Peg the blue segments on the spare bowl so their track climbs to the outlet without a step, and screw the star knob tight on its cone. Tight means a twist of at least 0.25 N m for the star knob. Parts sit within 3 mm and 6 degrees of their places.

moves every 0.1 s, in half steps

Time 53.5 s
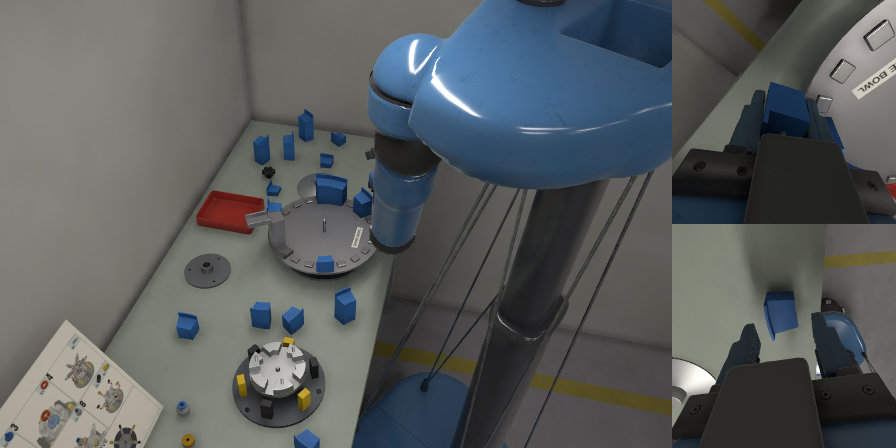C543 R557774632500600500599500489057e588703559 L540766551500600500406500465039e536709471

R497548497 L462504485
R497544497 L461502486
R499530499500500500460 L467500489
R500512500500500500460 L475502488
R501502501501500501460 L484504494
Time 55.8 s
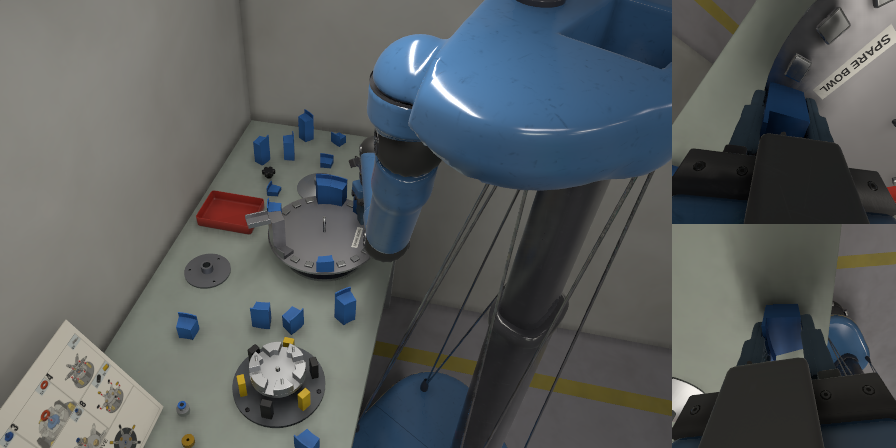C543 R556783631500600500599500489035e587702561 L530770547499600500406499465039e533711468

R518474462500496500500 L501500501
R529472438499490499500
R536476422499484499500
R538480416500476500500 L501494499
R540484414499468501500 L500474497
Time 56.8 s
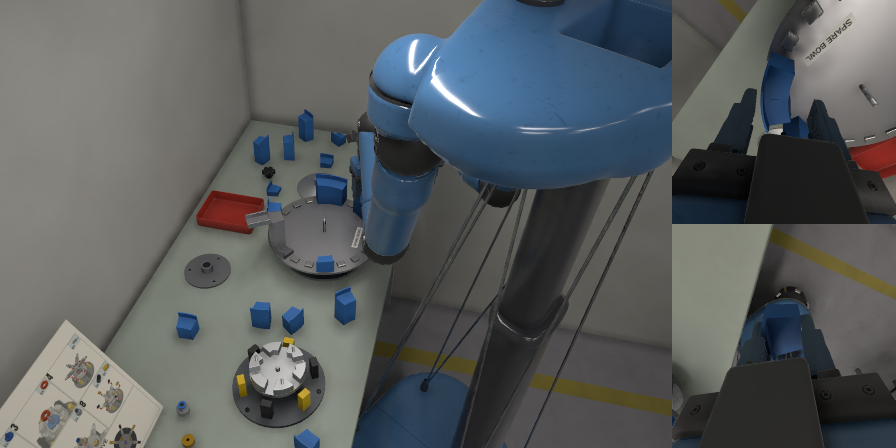C543 R574772591499600500592500538035e606717517 L526745546499600508408503461056e532712465

R527486417499454499500 L432432452517454499500
R521486417499452499500 L418466442514438496500
R513486417500450500500 L415494439508426494500
R504486418500450500500 L419510443504422493500
R495486420500450500500 L425516446502420491500
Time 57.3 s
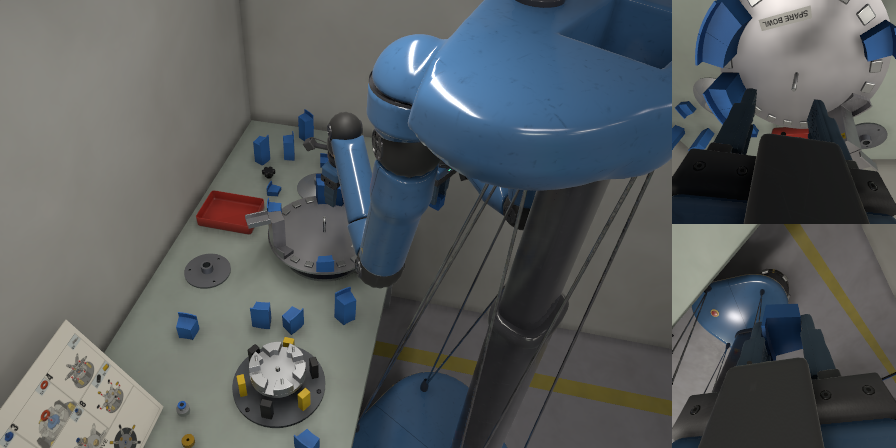C543 R579768568500600500565500576035e616715497 L506737531495598518445512417056e529715452

R486486420500450500500 L429516447501418490500
R476486422497450500500 L434516448501416490500
R468486425497450500500 L437514451501418490500
R458486430499450501500 L437512454501418490500
R449486435499452501500 L440514453500416492500
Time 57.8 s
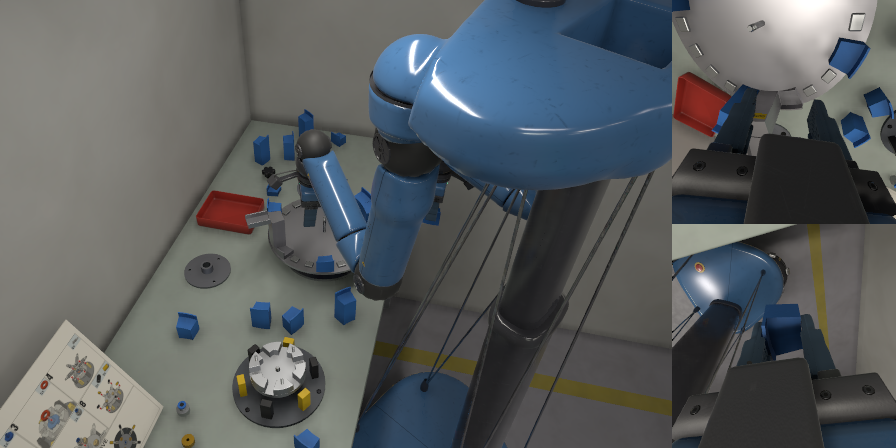C543 R572764547500600500522500598035e631711493 L487740517492599514522516404056e528716446

R440486441499452501500 L441514455500416492500
R435486444499452501500 L443514456502416491500
R429486447499454499500 L443512456502416491500
R425488448499456499500 L443512456500416492500
R423488451499458501500 L441512455500418492500
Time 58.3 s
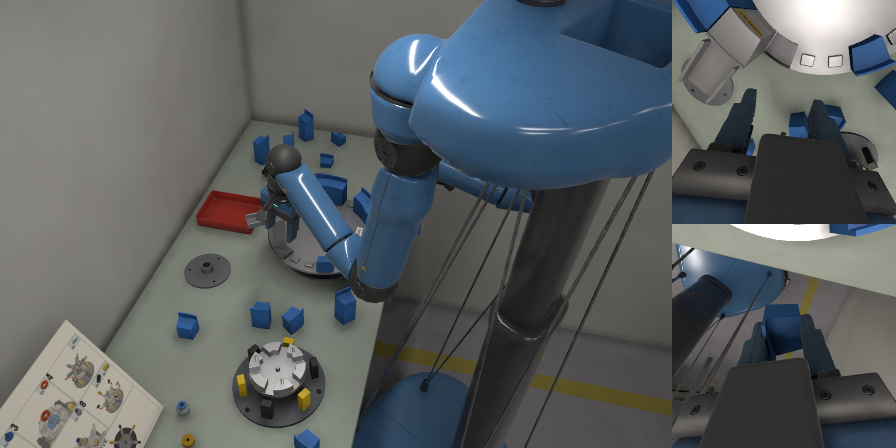C543 R554761531501600501477500597035e629714508 L471744504492599509586511450056e526716444

R420486452499460501500 L441514455501418493500
R417486452497462500500 L441512455501416493500
R417488452497466500500 L441512455501416493500
R418490450500470500500 L441512452500418494500
R423492451500476500500 L439512451498418493500
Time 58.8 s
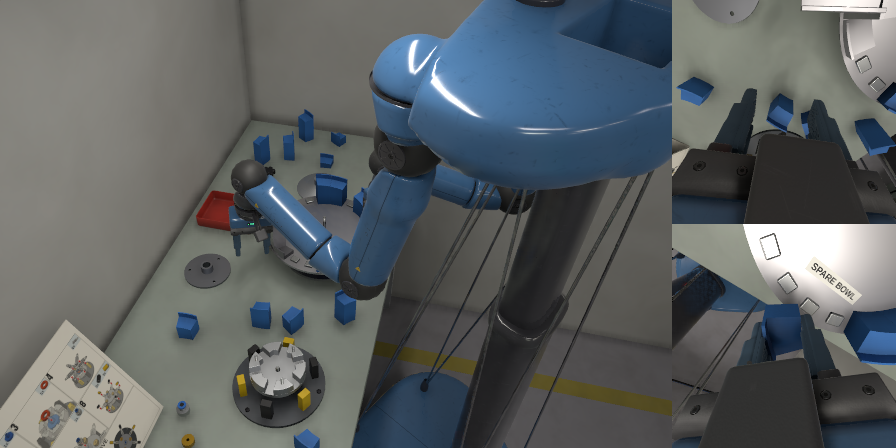C543 R532757518501600501445500583035e610717514 L455748492494600504596504527056e520715445

R430498458499484501500 L435514449498418493500
R443506467499492501500 L434514448498418493500
R463512478 L431514445497420494500
R481514488 L426518441498422496500
R494508495 L420526439499428499500
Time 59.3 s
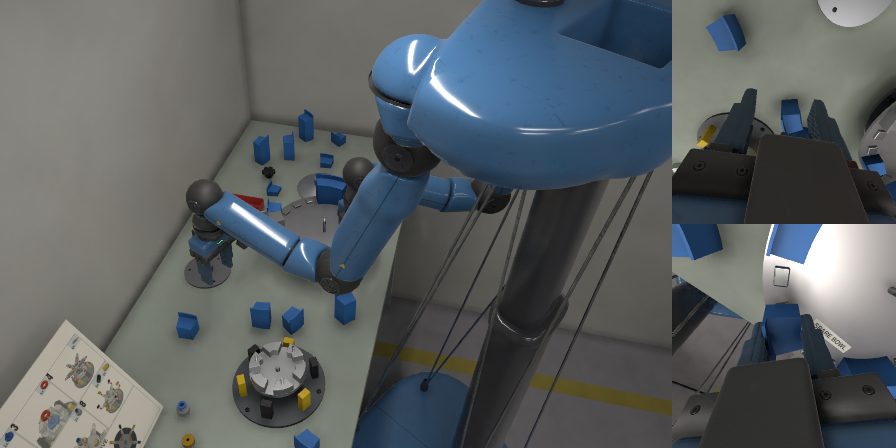C543 R519760510501600500438500579035e597716514 L436753477500600500549500587056e508712446

L416536438499436499500
L426556444500454500500
R500500500 L441572455499476501500
L465566473499490501500
L487546491
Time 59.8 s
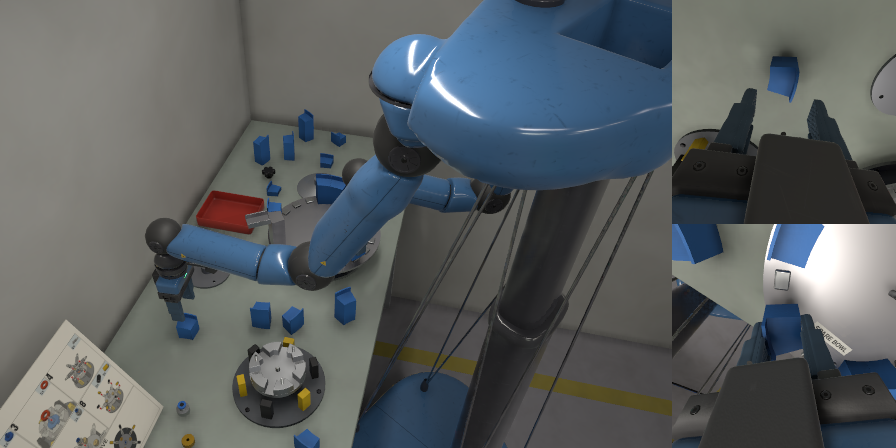C543 R519760510500600500438500579035e597716514 L418768463501600500514500599056e495707445

L499522499
L501504501
hold
hold
hold
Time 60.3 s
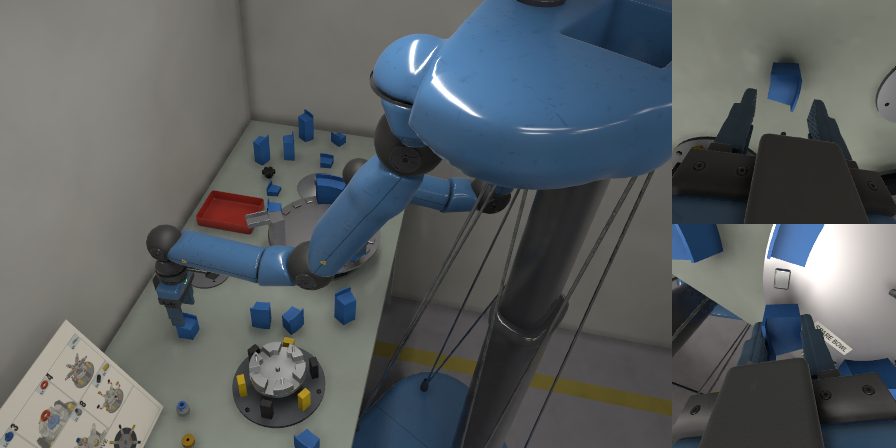C543 R519760510500600500438500579035e597716514 L418771463500600500514500599056e495707444

hold
L500500500
R501500499 L500500500
hold
hold
hold
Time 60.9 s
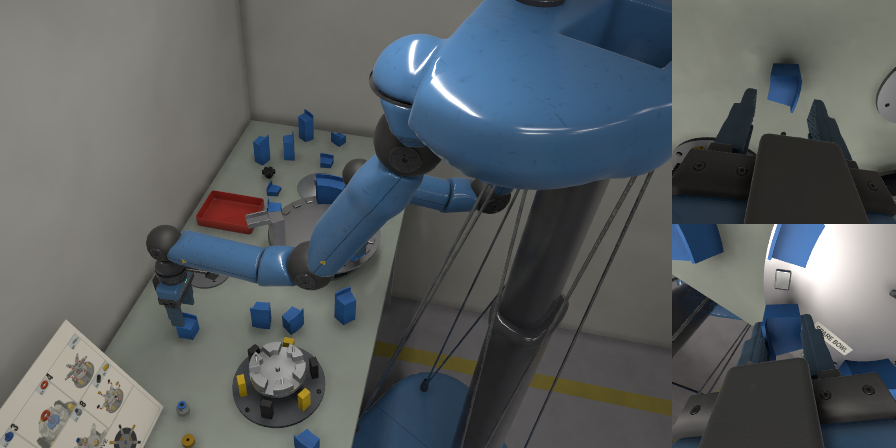C543 R519760510500600500438500579035e597716514 L418771463500600500515500599056e495707445

R500506500500498500500 L500522500
R501512501 L501548499
R501516501 L501560499
R500516500 L500560500
R500514500 L500550500
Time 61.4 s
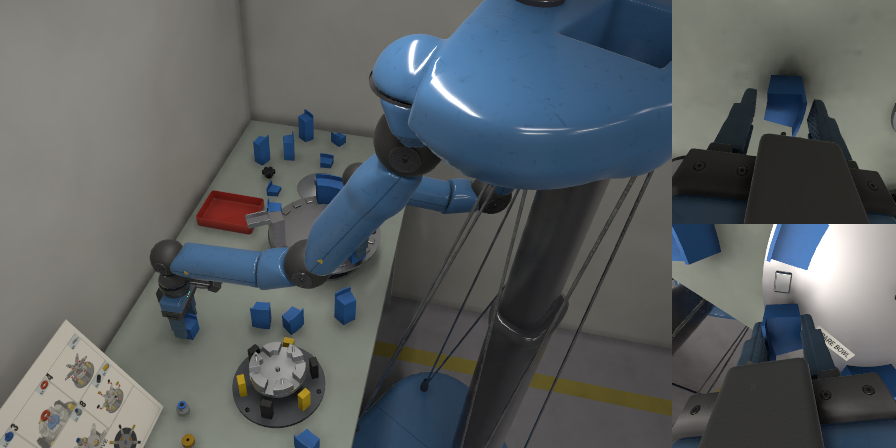C543 R519763510500600500438500578035e598716514 L418783463501600500515500599056e493706445

R500512500 L500538500501500501460
R500512500 L500518500501500501460
R500510500 L500504500500500500460
hold
hold
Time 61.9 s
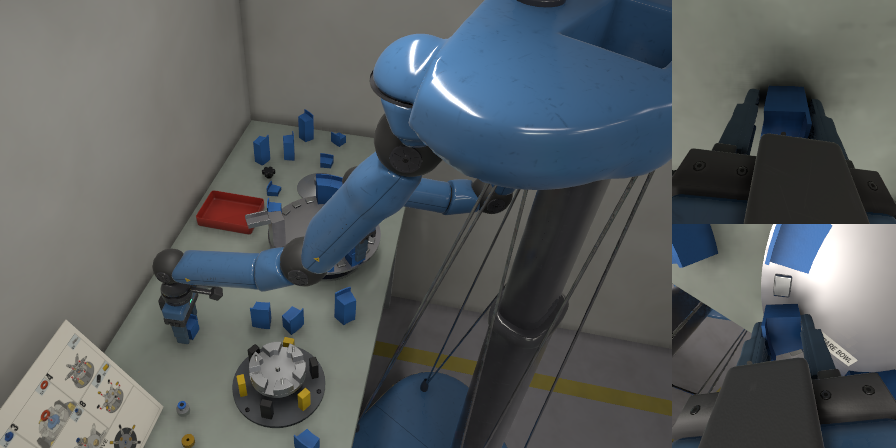C543 R519765510500600500438500578035e598716514 L418788463500600500515500599044e491705445

L500500500500500500460
L500500500500500500490
L500500500500500500490
L500500500500500500490
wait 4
R500502500500500500521 L500488500
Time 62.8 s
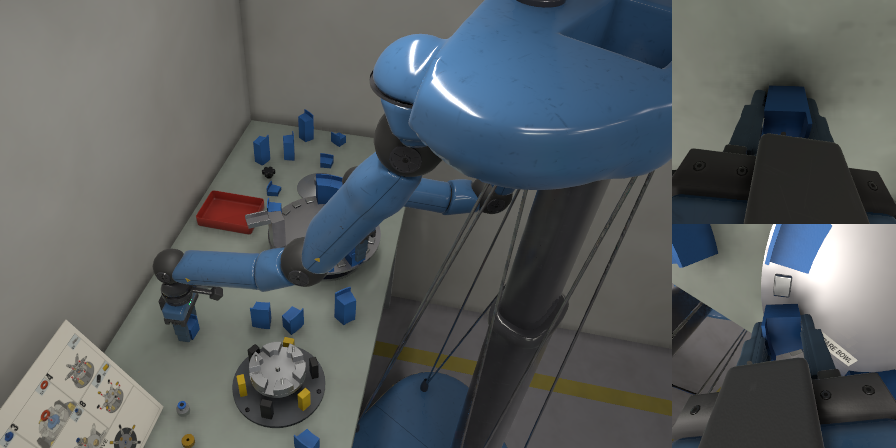C543 R519765510500600500438500578035e598716514 L418788463500600500515500599039e492705445

R500500500 L501472501
R500498500 L509448502
L519428506
L533422511500506500500
R501496499 L548426516500516500500
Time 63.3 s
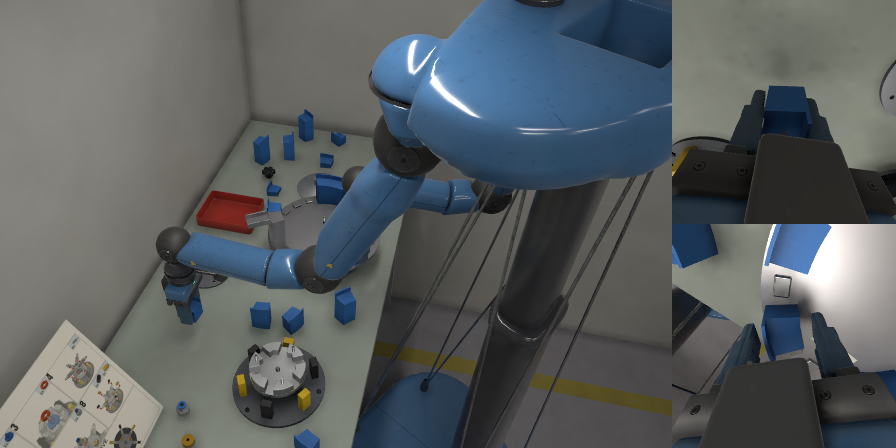C543 R519765510500600500438500578056e598716514 L423771465499600500518500598039e499709444

R501476499 L560438520499528499500
R503450503 L569452522499540499500
R506430517500500503500 L573468523501546499500
R513424536500502506500 L575478525501552499500
R529444569502506507500 L572484525500554500500
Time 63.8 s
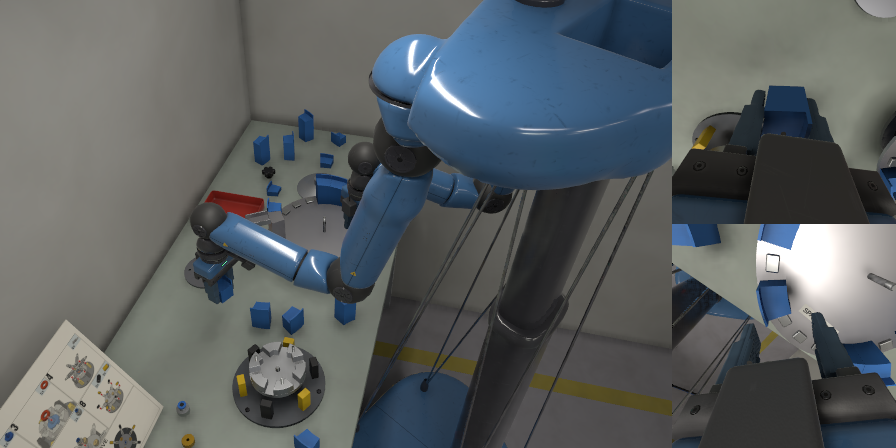C543 R521749515497600500439498579056e598716514 L442760471499600500556500583039e514714442

R543472601502510507500 L568488524500556500500
R551492616502512504500 L568490524500556500500
R554504619503516500500 L566490522500556500500
R554510619503520497500 L565490521500556500500
R553510621503522497500 L562490521500556500500
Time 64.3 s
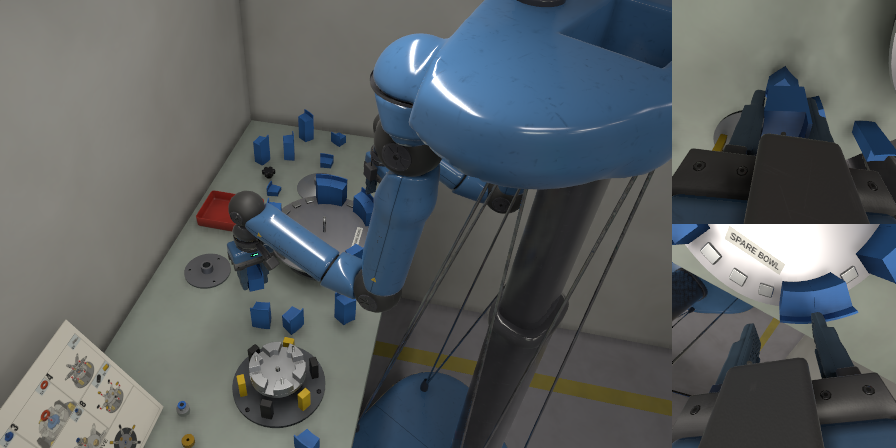C543 R535749547495600501451496587056e606717515 L460758477499600500591501542039e528716439

R554512619501524496500 L563490522500556500500
R556512620501526496500 L566488522500556500500
R556510620501526496500 L569488522500556500500
R556510623500526494500 L571488523501554501500
R556510623498526496500 L575488525501550501500
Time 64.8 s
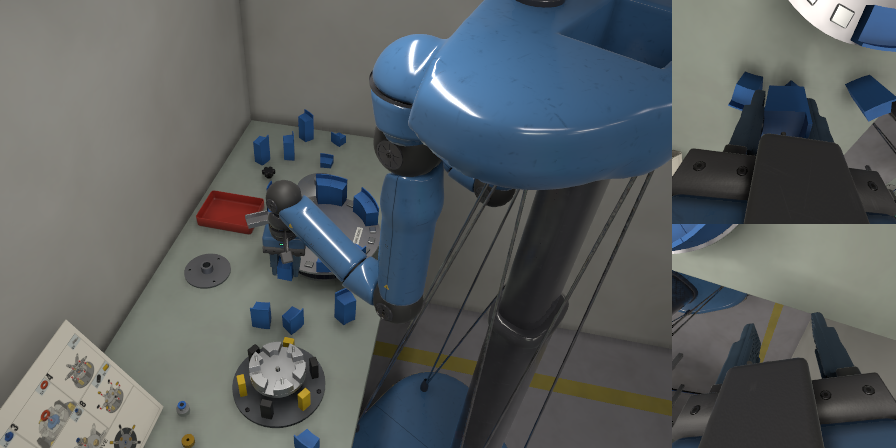C543 R550751580499600500473499596056e602716520 L479754484497600502599503490039e537717432

R556510620500526497500 L575488525500544500500
R554510619500524497500 L568490524501536499500
R554510619500522497500 L558490520501526499500
R554510622501522499500 L540492515500516500500
R553510621501520499500 L525496509499508499500
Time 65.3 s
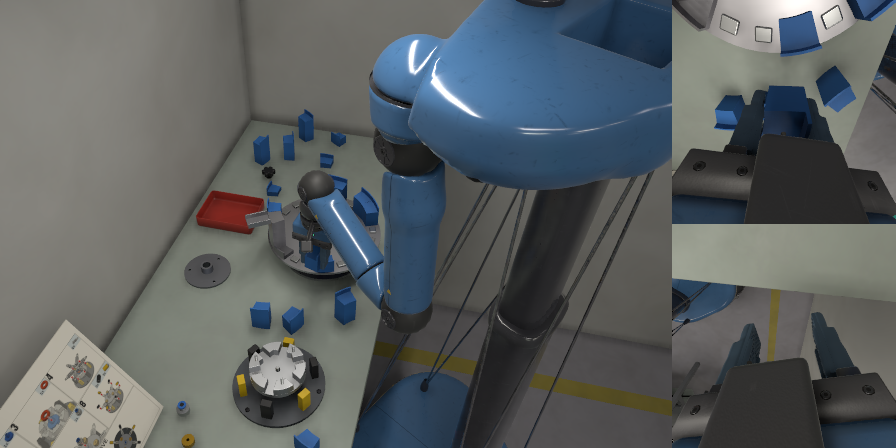C543 R565754613500600499495501600056e596713539 L495752489498600502593503464039e541716426

R551510616501516499500 L512498505
R546508604503512500500
R535506578503508500500
R524502548
R512500522 L500500497
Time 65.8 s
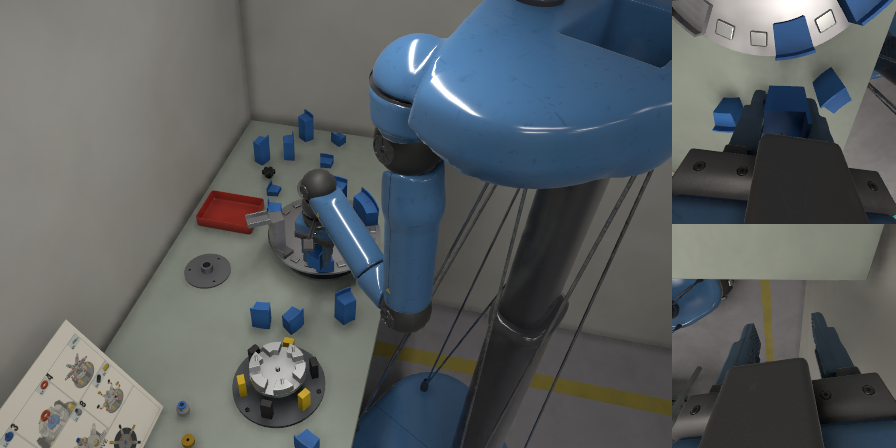C543 R575756634500600499503501600056e595705557 L496752490498600502593502463039e541716426

hold
hold
hold
B500500501
B500497505
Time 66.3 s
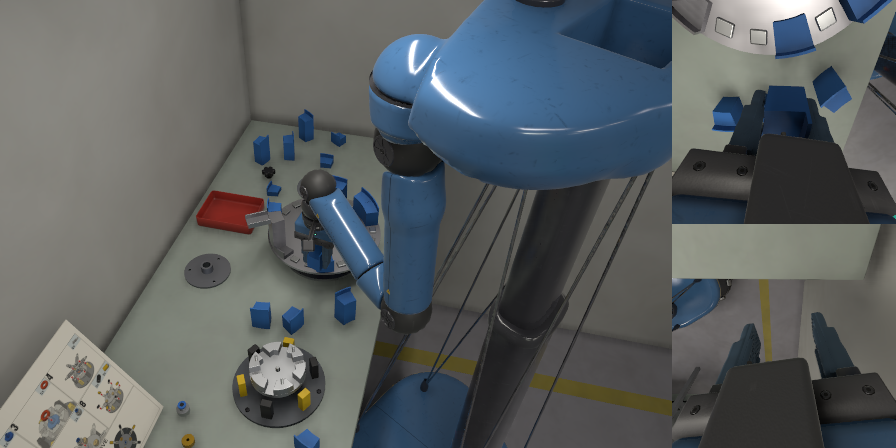C543 R574756634500600500502500600056e595705557 L496752489498600502593502464039e541716426

B500492513
B500486522
B501480531
B501474539
R501502504 B501469547
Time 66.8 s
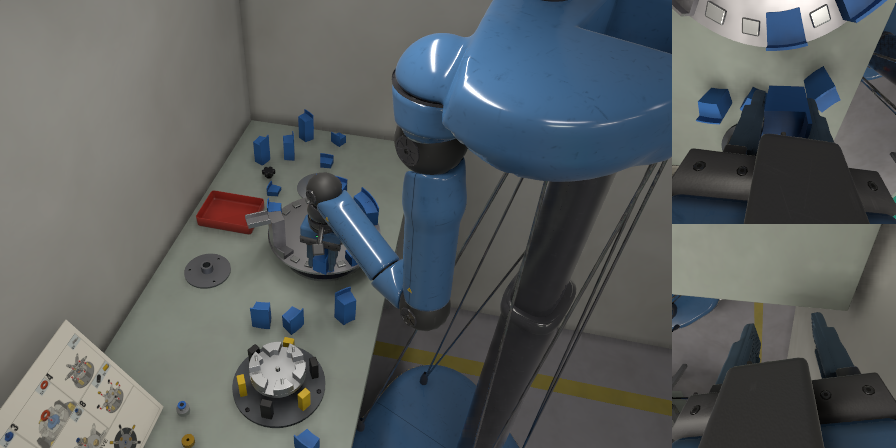C543 R561756640500600500491500600056e592705565 L500752487498600502597502474039e550716428

B502465555
B502461561
B502458566
B503455571
B504452575
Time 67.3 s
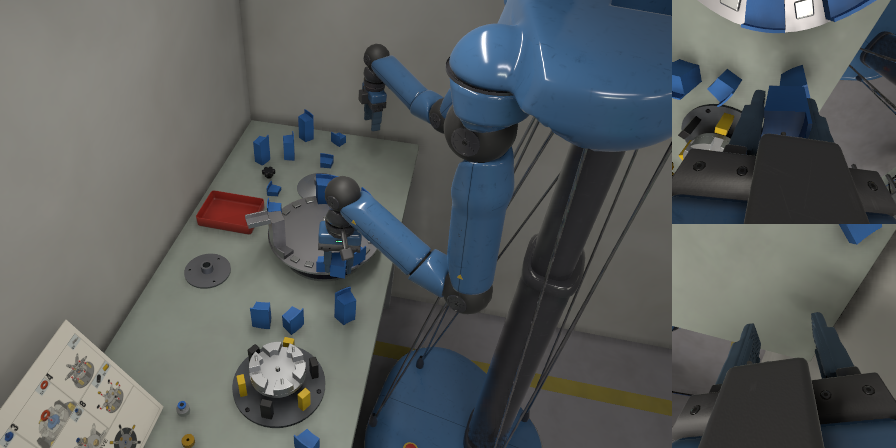C543 R531756647500600500466500594056e580705581 L510752483498600501600502499039e572716439

B504450578
B504450579
B504449580
B503450579
B503451578
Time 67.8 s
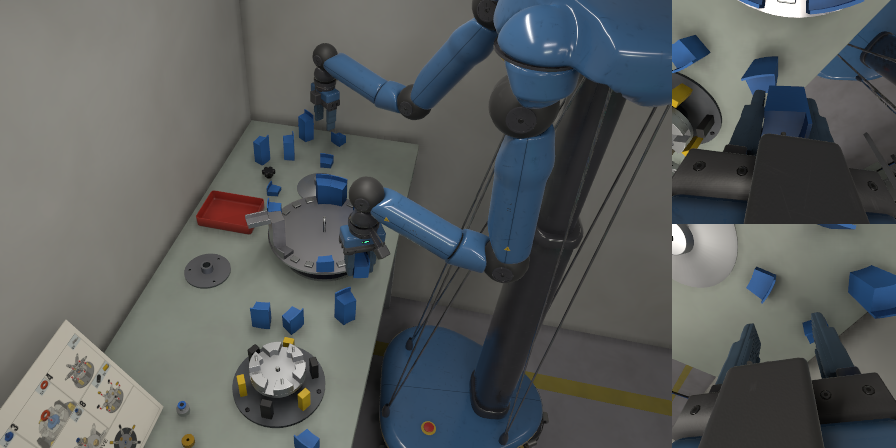C543 R493756645500600500439500580056e559705597 L522752483498600500596502530039e595716459

B503453575
B503455571
B503458565
B502461560
B502466554
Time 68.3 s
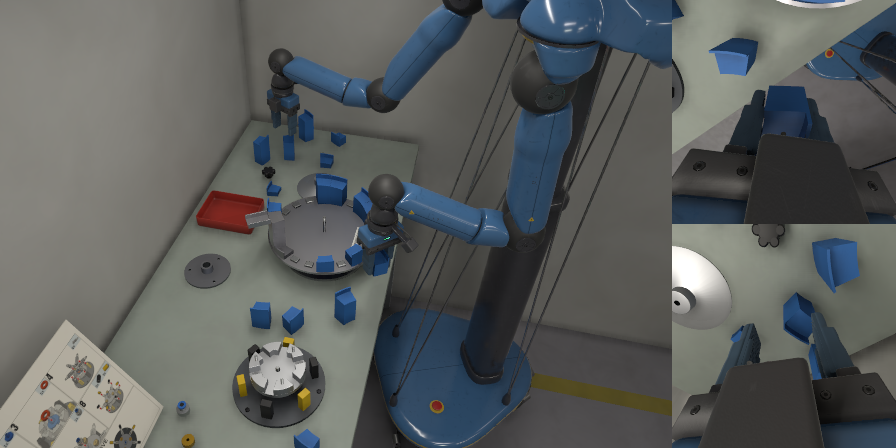C543 R462756635500600500421500562056e538705605 L532752485498600500585502553039e609716482

B501471547
B501475539
B500481530
B500487521
B500493512
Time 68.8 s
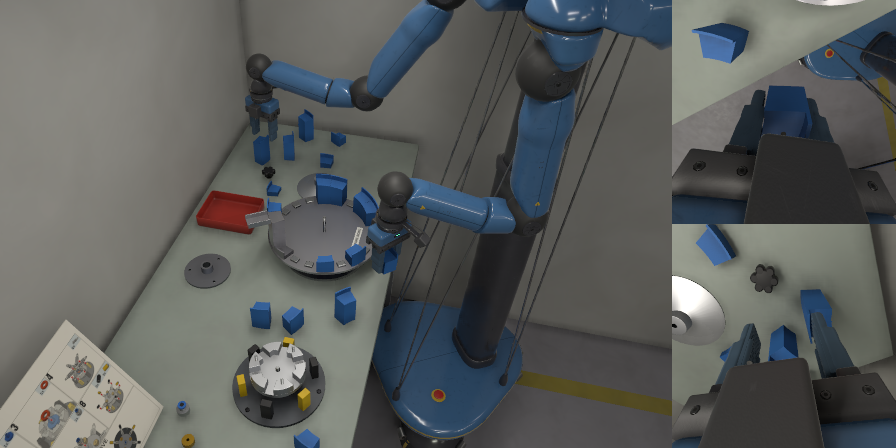C543 R449756627500600500414500552056e527705607 L536752487498600499578502563039e614716494

hold
hold
hold
hold
hold
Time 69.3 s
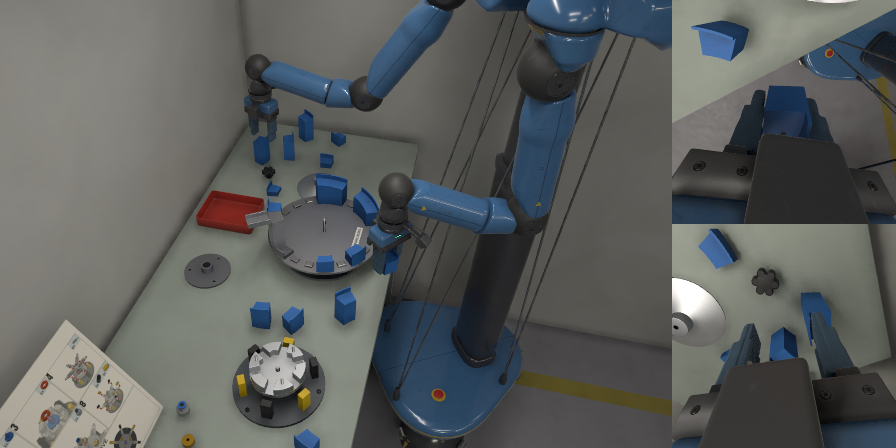C543 R449756626500600500414500551056e526705607 L537752487498600499578502563039e614716495

hold
R498502510 L497498522500510500500
R494506519 L495496542500522500500
R489512532500502500500 L490494563500542500500
R484514546 L488494579500562500500
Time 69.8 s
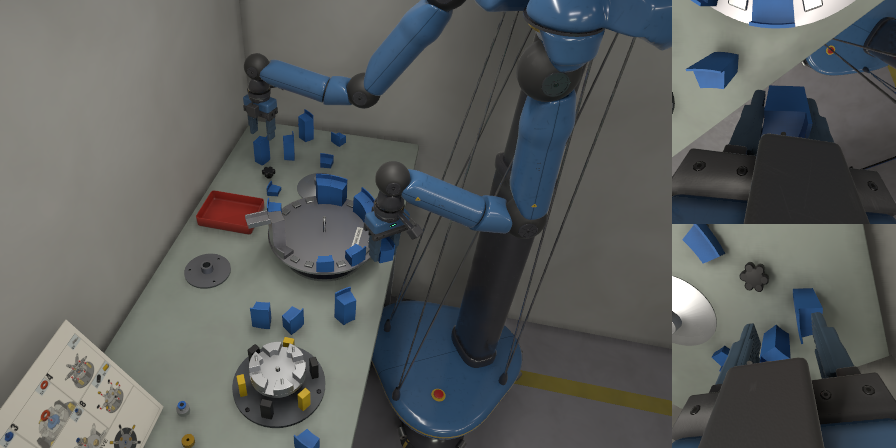C543 R447758632500600500415500552056e524704609 L535751498497600499591503542039e613716493

R483514549500502500500 L487496583500572500500
R484514544 L488498581500576498500
R489510530 L487506583500574498500
R494504517 L487518585502566498500
L491540576503544497500
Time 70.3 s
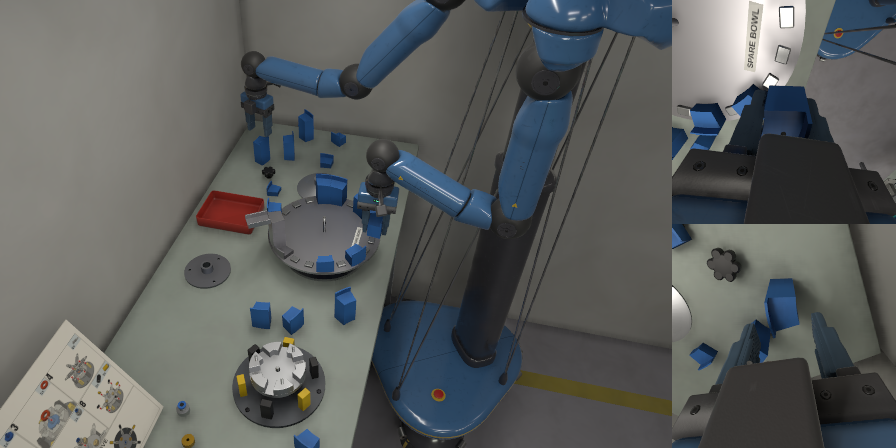C543 R444761641500600500415500552056e520700614 L531754521499600500598501478039e605717493

L493554558501520496500
L496550534500508498500
R500500500 L497538514
L500522502
hold
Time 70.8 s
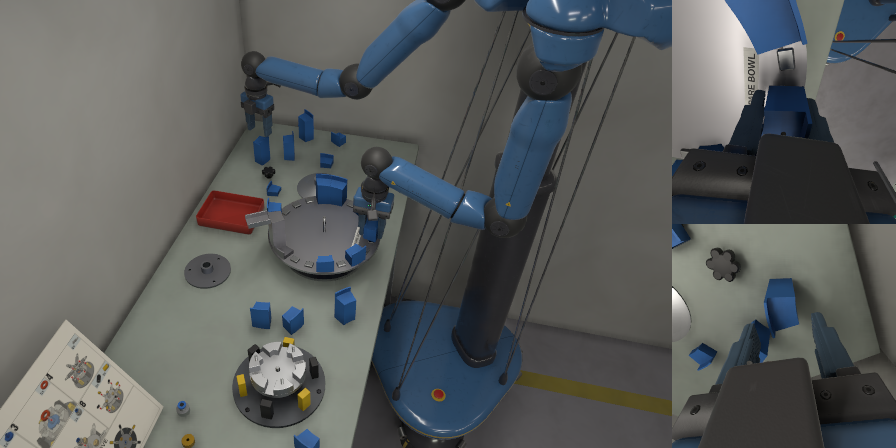C543 R444761641500600500415500552056e519700614 L531764527501600500596500472039e602717494

hold
hold
R500526498 L500506500498500502500
R501554496 L500514500
R502570498 L500516500
